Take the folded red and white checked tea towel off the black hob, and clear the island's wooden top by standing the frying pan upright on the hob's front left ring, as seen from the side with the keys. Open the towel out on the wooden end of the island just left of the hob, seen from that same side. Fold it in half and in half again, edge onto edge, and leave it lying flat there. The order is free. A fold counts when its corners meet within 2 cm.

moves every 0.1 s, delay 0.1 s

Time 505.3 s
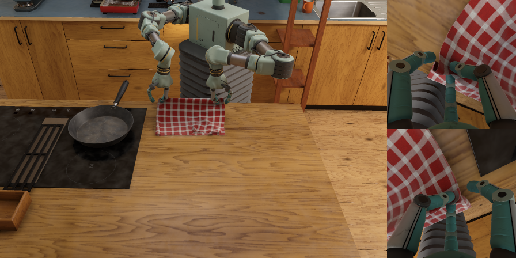C537 R464720598489599500448494585020t500497643i533519647m487506646e449652665 L531721596509600499448504415022t500505644i533481647m490492646e593663577

R501454511 L501454512
R502454512 L501454512
R502453513e503476507 L501454513
R502454514 L502454514
R502454515 L502454515
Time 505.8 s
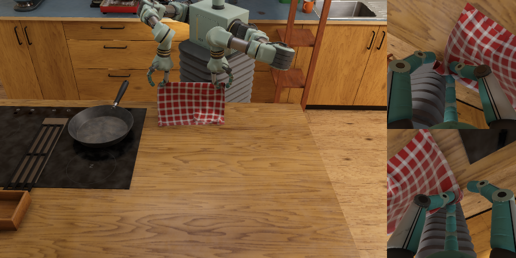C537 R465700602489599500448494585020t500497643i533519647m487506646e449639669 L531701600509600499448504415022t500505644i533481647m490492646e591653577

R502455515 L502454515
R502454516 L501454516
R502455516 L502455516
R502457515 L501457516
R502470511 L501470512
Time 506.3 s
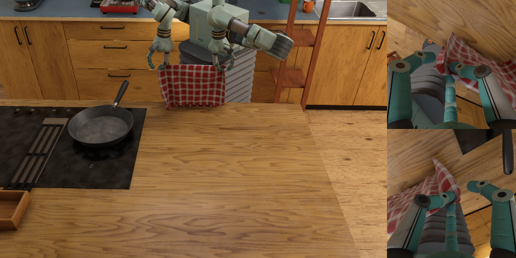C537 R466681608489599500448494585020t500497643i533519647m487506646e450627675 L532682606509600499448504415022t500505644i533481647m490492646e588643579

hold
hold
R500499501 L500499501
hold
hold
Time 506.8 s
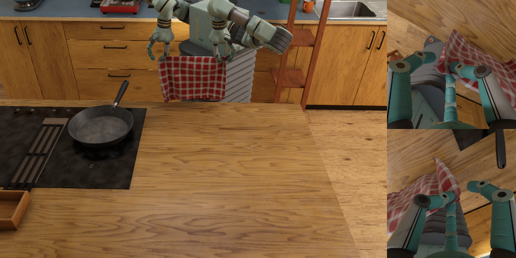C537 R466673610489599500448494585020t500497643i533519647m487506646e451622677 L532674609509600500448504415022t500505644i533481647m490492646e586638581

hold
R500499503
hold
L500499501
hold
